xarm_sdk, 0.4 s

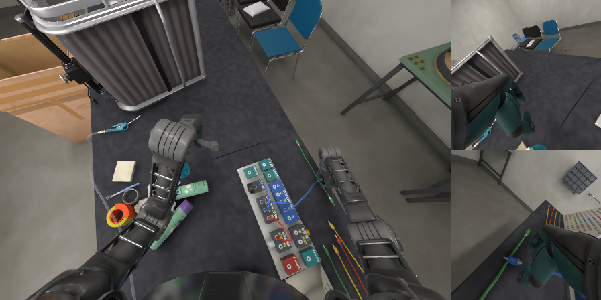R 360 -531 47, -2 5 -100, -88 -47 0, 11, tips 17 29 106, 17 66 108, 6 44 75, -10 41 66. L 450 91 419, 0 0 -100, -100 0 0, 11, tips 18 -28 106, 18 -65 107, 6 -43 75, -10 -41 66. Base. Head 0 69. Camera 216 0 895, 36 0 -93, 0 -100 0
right.set_servo_cartesian([360.5, -531.1, 47.0, -179.7, 3.0, -62.0])
right.set_gripper_position(100)
right.move_thumb(17.2, 28.5, 106.2)
right.move_index(17.3, 66.1, 107.9)
right.move_middle(6.0, 43.5, 74.6)
right.move_ring(-9.9, 40.6, 66.2)
left.set_servo_cartesian([450.2, 90.7, 419.1, 180.0, 0.0, -90.0])
left.set_gripper_position(96)
left.move_thumb(17.5, -28.4, 106.3)
left.move_index(17.6, -65.4, 107.4)
left.move_middle(6.2, -43.1, 74.6)
left.move_ring(-10.1, -40.8, 65.8)
base.move(0.0, 0.0, 0.0)
head.move(0.0, 68.7)

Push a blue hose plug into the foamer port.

right.set_servo_cartesian([361.3, -532.4, 36.0, -180.0, 3.8, -61.9])
right.set_gripper_position(96)
right.move_thumb(17.3, 28.6, 106.3)
right.move_index(17.2, 65.8, 107.9)
right.move_middle(5.5, 43.8, 75.3)
right.move_ring(-9.9, 40.2, 65.7)
left.set_servo_cartesian([450.4, 90.8, 419.1, 180.0, 0.0, -90.0])
left.set_gripper_position(100)
left.move_thumb(17.2, -27.8, 106.4)
left.move_index(17.6, -65.4, 107.3)
left.move_middle(6.2, -43.2, 74.7)
left.move_ring(-10.1, -40.8, 65.9)
base.move(-0.1, 0.1, 0.0)
